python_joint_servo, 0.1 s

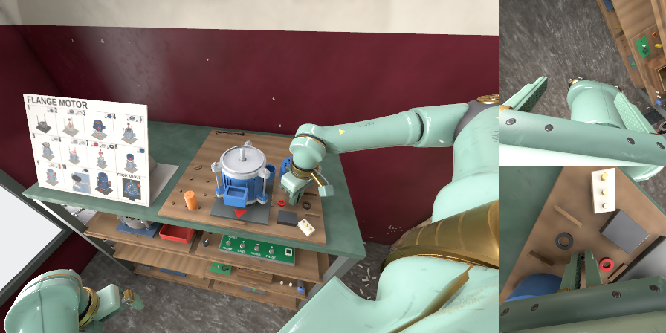R joints 113 80 -121 129 -126 89 20, 361 -350 876, 0 0 -100, -7 100 0, 9. L joints 14 -2 -8 112 69 -159 78, 402 191 748, 0 0 -100, 0 -100 0, 110. Torso joints 283. Base. Head -34 43. Camera 158 -47 1324, 61 -41 -68, -56 -83 0
right.servo_j([1.968, 1.390, -2.110, 2.256, -2.197, 1.553, 0.351])
right.gripper.move(0.009)
left.servo_j([0.249, -0.027, -0.144, 1.954, 1.201, -2.777, 1.356])
left.gripper.move(0.110)
torso.move(0.283)
base.move(0.000, 0.000, 0.000)
head.move(-0.593, 0.742)

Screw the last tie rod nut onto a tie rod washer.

right.servo_j([2.029, 1.404, -2.071, 2.280, -2.170, 1.649, 0.238])
right.gripper.move(0.000)
